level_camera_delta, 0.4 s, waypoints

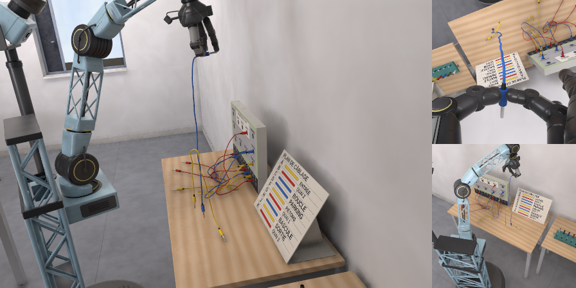R -56 159 1257, 15 99 7, 18 -10 98, 5, tips 0 -16 158, 30 95 176, 0 13 161, -30 94 176. Base. Camera 888, -3 37 93, 100 7 0

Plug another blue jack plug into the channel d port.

R500500500500500500495t500512492i500500500m500479486r500501500 B500500500
